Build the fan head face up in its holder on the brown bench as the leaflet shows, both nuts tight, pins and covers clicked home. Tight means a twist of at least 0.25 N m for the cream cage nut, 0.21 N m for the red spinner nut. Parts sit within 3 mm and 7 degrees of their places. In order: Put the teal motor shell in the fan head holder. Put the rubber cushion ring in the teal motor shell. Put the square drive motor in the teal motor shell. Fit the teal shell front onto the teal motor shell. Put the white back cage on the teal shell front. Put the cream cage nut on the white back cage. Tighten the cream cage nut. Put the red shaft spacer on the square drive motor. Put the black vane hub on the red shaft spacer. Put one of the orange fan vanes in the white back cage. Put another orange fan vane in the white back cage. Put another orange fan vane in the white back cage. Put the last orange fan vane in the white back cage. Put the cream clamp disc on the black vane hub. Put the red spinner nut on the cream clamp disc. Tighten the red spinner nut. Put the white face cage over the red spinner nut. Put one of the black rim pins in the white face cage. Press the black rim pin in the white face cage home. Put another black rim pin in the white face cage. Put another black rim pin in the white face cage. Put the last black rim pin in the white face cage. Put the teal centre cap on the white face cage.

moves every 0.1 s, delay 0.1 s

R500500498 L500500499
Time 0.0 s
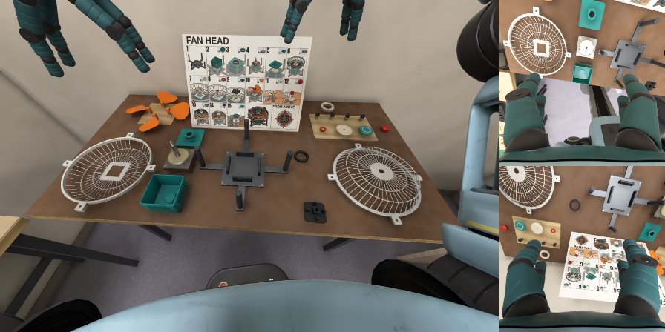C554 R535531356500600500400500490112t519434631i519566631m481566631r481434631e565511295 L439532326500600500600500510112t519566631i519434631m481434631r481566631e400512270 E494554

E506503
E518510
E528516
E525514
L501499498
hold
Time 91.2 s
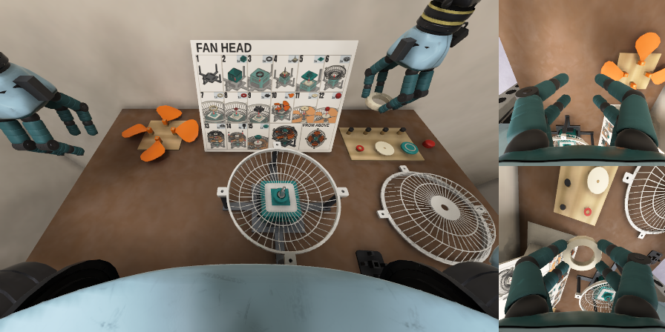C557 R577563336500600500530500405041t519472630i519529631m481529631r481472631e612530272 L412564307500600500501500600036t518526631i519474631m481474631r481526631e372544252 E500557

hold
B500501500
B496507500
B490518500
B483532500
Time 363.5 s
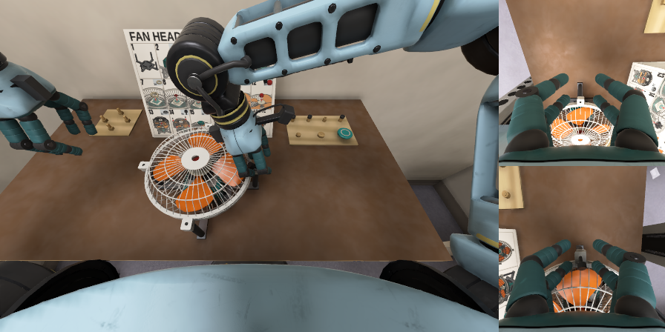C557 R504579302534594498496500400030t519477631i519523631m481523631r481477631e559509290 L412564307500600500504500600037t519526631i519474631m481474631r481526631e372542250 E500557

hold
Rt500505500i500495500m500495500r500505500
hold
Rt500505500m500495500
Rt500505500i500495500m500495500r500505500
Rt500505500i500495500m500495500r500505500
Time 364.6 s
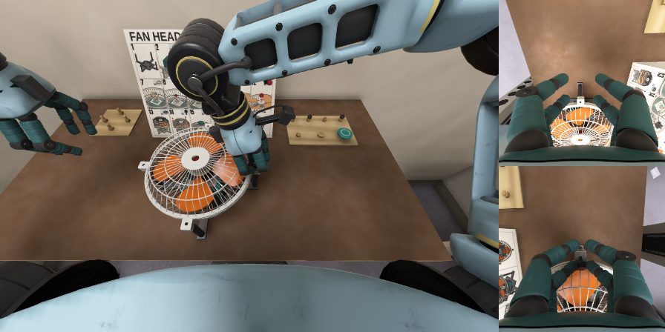C557 R504579302534594499496500400007t519489631i519513631m481514632r481486632e559509290 L412564307500600500504500600037t519526631i519474631m481474631r481526631e372542250 E500557

Rt500505500i500495500
hold
Ri500495500
Rt500504498i500495498m500494499r500506499
R501499499t500508496i500490495m500488496r500511496
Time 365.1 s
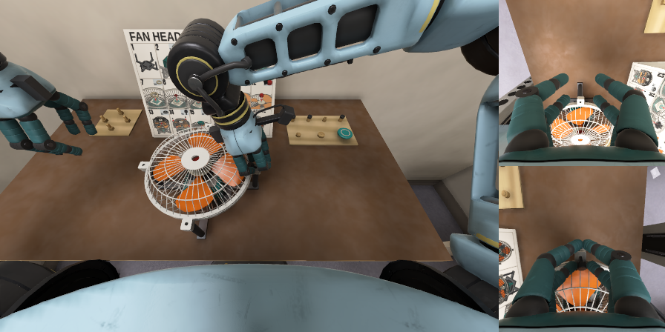C557 R504579302534594499496500400000t519494632i519508632m481515631r481485631e559509290 L412564307500600500504500600037t519526631i519474631m481474631r481526631e372542250 E500557

R501498499t500511494i500484491m500483493r500517493
R500497499
R500496499t500510495
R501495499500500503500
R504496499500500509500
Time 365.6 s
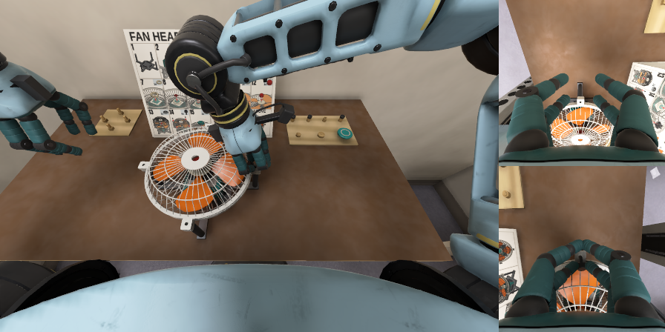C557 R504578302534594499496500400000t519496631i519507631m481512630r481487630e559509290 L412564307500600500504500600037t519526631i519474631m481474631r481526631e372542250 E500557

R506497500501500515500
R508499500501500519500
R507499500500500520500
R506499500500500520500
R504499501500500516500
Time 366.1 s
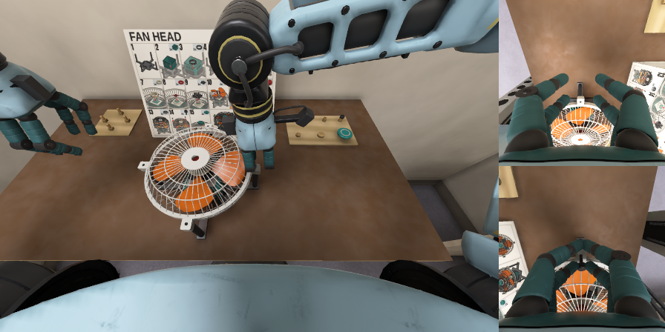C557 R505577302512599500496500400000t519496631i519507631m481512630r481487630e571510289 L412564307500600500504500600037t519526631i519474631m481474631r481526631e372542250 E500557

R503500500500500510500
hold
hold
hold
hold
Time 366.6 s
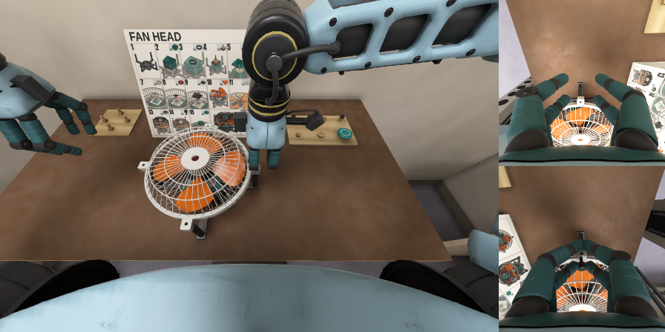C557 R506577302500600500496500400000t519496631i519507631m481512630r481487630e580513288 L411564307500600500504500600037t519526631i519474631m481474631r481526631e372542250 E500557

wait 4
R502500499499500500500
R503501499498500500500
hold
R502501499
R501500499499500500500
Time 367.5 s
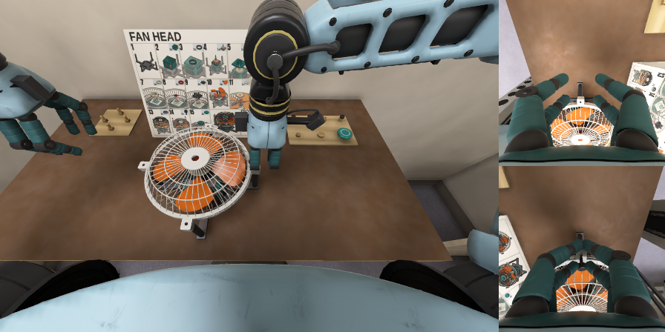C557 R506578302500600498496498400000t519496631i519507631m481512630r481487630e581513289 L412564307500600500504500600037t519526631i519474631m481474631r481526631e372542250 E500557

hold
hold
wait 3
R502501498
R503502498500501499500
R502503498
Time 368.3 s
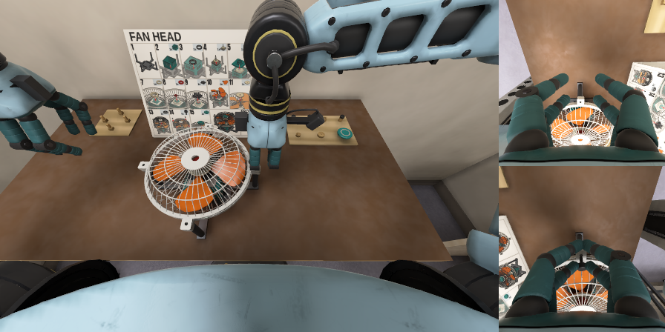C557 R506578302500600497496497400000t519496631i519507631m481512630r481487630e581514289 L411564307500600500504500600037t519526631i519474631m481474631r481526631e372542250 E500557

R501503499
R500503499
R500503500501500501500
R500503499501500503500
R501503499501500506500
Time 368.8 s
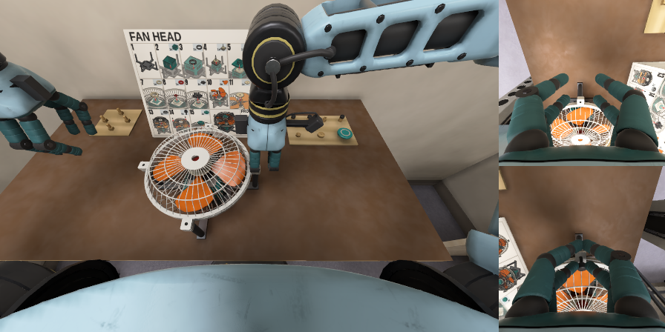C557 R506579302501600497495497400000t519496631i519507631m481512630r481487630e580514289 L412564307500600500504500600037t519526631i519474631m481474631r481526631e372542250 E500557

R503502499500500509500
R505502499500500511500
R505502499500500511500
R504502499500500509500
R503501499500500506500
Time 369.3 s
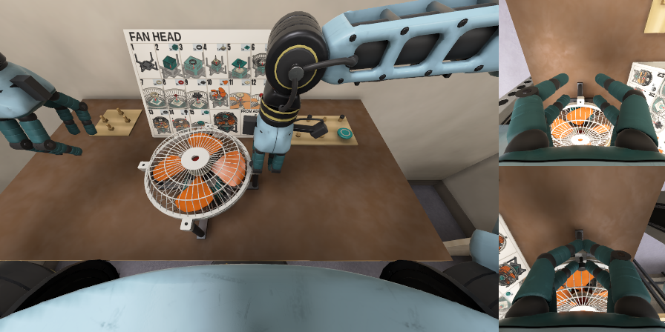C557 R507581302489599498496497400000t519496631i519507631m481512630r481487630e587517288 L412564307500600500504500600037t519526631i519474631m481474631r481526631e372542250 E500557

hold
hold
hold
R501501499500500503500
R502502499500500506500
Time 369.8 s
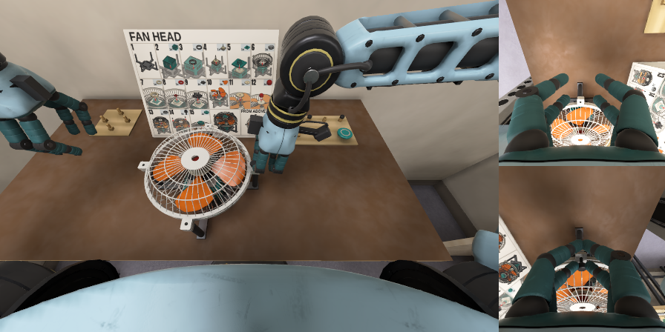C557 R507581302484599498496497400000t519496631i519507631m481512630r481487630e590519287 L411564307500600500504500600037t519526631i519474631m481474631r481526631e372542250 E500557

R503503499
R503504499
R501505499
R500505499m500490496r500510496
Rt500506498i500491496m500497499r500503499
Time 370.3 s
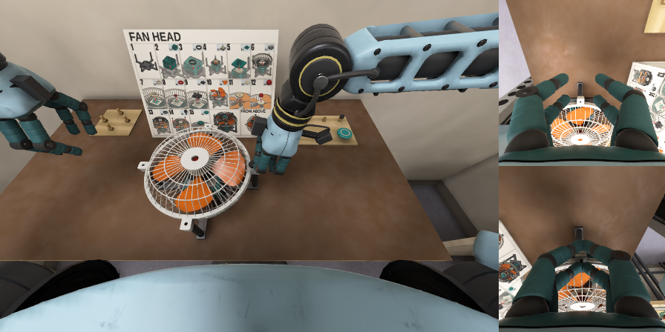C557 R507582302479598498496497400000t519497630i519505630m481506628r481494628e593521286 L411564307500600500504500600037t519526631i519474631m481474631r481526631e372542250 E500557

Rt500505498i500492497m500499500r500501500
Rt500506497i500490495m500497499r500503499
Rt500508497i500488495m500495499r500505499
Rt500508496i500487494m500494498r500506498
Rt500509496i500486493m500493497r500507497
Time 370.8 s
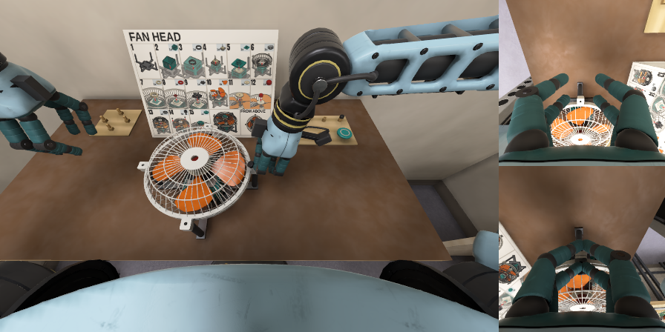C557 R507583302478598498496497400000t519497630i519506631m481506628r481494628e593521286 L411564307500600500504500600037t519526631i519474631m481474631r481526631e372542250 E500557

Rt500509495i500485492m500492496r500508496
hold
Ri500484492
R501500499t500510495
Rm500491496r500509496
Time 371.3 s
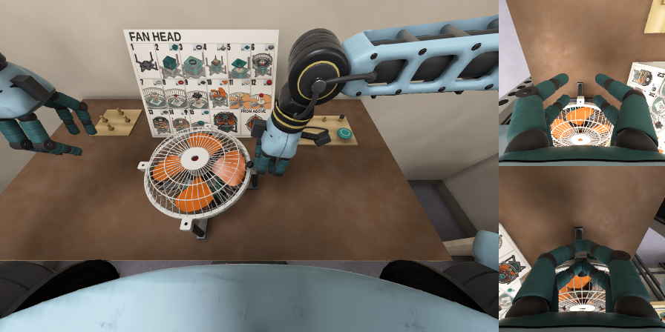C557 R507583302479598498496497400000t519496631i519506631m481506628r481494628e593521286 L411564307500600500504500600037t519526631i519474631m481474631r481526631e372542250 E500557

hold
Rt500510495m500491496r500509496
Rt500505497i500490495m500496498r500504498
R501499499t500494499i500502498m500505501r500495501
Rt500487500i500510500m500511502r500489502
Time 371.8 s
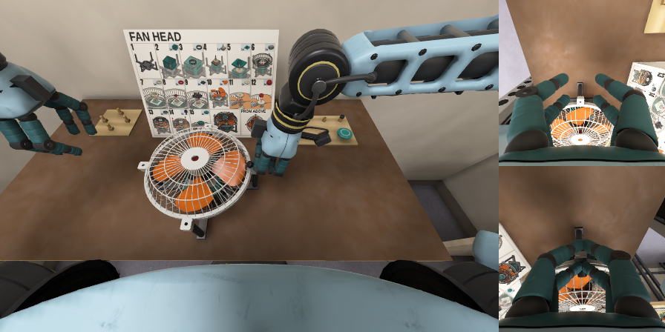C557 R507583302479598498496497400000t519496631i519507631m481506628r481494629e593521286 L411564307500600500504500600037t519526631i519474631m481474631r481526631e372542250 E500557

Rt500487500i500511500m500511502r500489502
Rt500491501
hold
Rm500502501
Rt500495500i500506500m500506500r500494500
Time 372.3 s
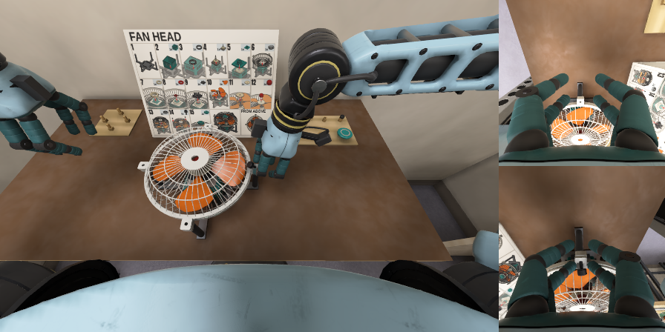C557 R507583302479598498496497400019t519482631i519517631m481517631r481483631e593521286 L411564307500600500504500600037t519526631i519474631m481474631r481526631e372542250 E500557

R501498499m500506500
R500497499m500505500
R500493499501500494500e489489501
R499490499502500488500e477482503
R499488499502500483500e468477504
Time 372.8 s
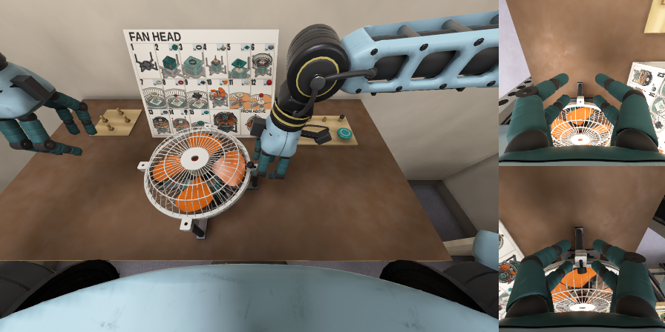C557 R507582302482598498496497400029t519477631i519523631m481523631r481477631e592520286 L411564307500600500504500600037t519526631i519474631m481474631r481526631e372542250 E500557

R498488499502500483500
R499491499501500488500
hold
hold
hold
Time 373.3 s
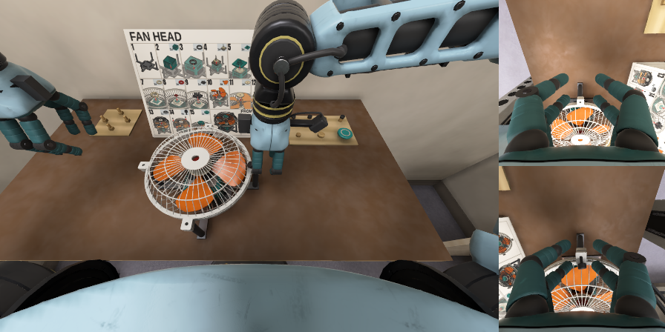C557 R507578302500600500496499400030t519477631i519523631m481523631r481477631e582513288 L412564307500600500504500600037t519526631i519474631m481474631r481526631e373542250 E500557

hold
hold
hold
hold
hold
R498499499500500493500
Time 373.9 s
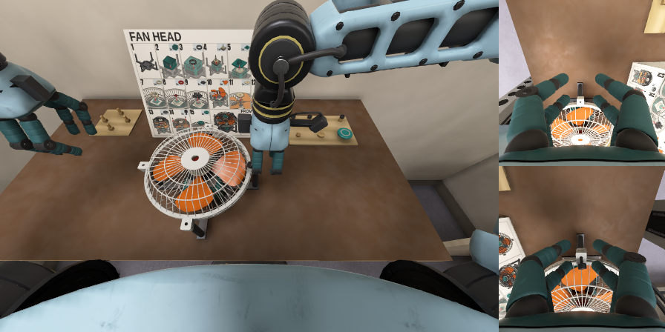C557 R507578302500600500496500400030t519477631i519523631m481523631r481477631e582513288 L411564307500600500504500600037t519526631i519474631m481474631r481526631e372542250 E500557

R494499499500500486500
R491499499500500480500
R489499499500500478500
R490499499500500478500
R491500499500500480500
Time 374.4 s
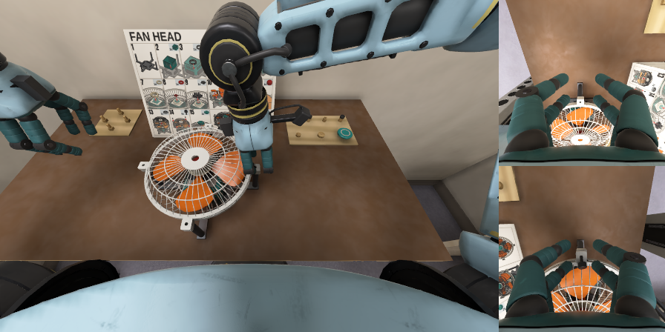C557 R505578302519598499496500400030t519477631i519523631m481523631r481477631e569510290 L412564307500600500504500600037t519526631i519474631m481474631r481526631e372542250 E500557

R495502499500500486500
R498505499
R500505499
R502504499
hold
